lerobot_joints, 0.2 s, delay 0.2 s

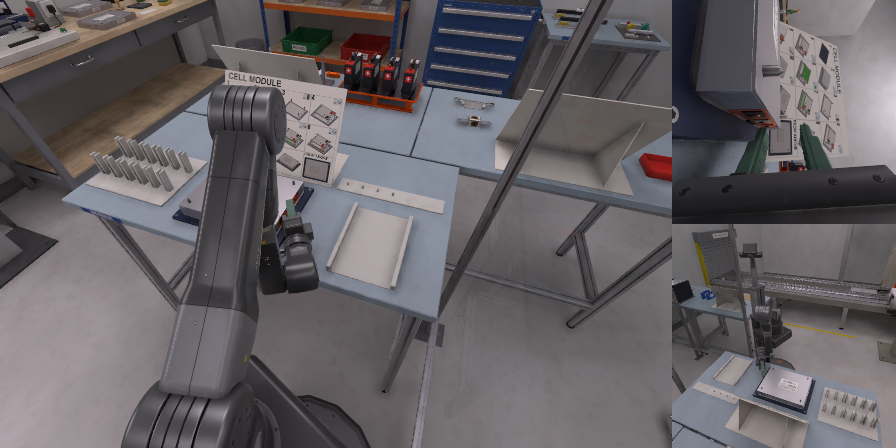R joints 56 67 115 -19 -91 86, 372 -451 53, 79 -61 -3, 6 3 100, 36. Torso joints 485. Base. Head -50 48. Camera -119 -63 667, 43 -51 -74, -77 -64 0
{"j1.pos": 56.3, "j2.pos": 67.5, "j3.pos": 114.7, "j4.pos": -18.7, "j5.pos": -90.6, "j6.pos": 85.9, "grip.pos": 33, "t1.pos": 485.1, "forward.pos": 0.0, "left.pos": 0.0, "turn_left.pos": 0.0, "pan.pos": -49.9, "tilt.pos": 47.7}

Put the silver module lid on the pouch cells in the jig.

{"j1.pos": 54.7, "j2.pos": 67.3, "j3.pos": 114.4, "j4.pos": -17.1, "j5.pos": -90.2, "j6.pos": 86.1, "grip.pos": 33, "t1.pos": 485.1, "forward.pos": 0.0, "left.pos": 0.0, "turn_left.pos": 0.0, "pan.pos": -49.8, "tilt.pos": 47.7}
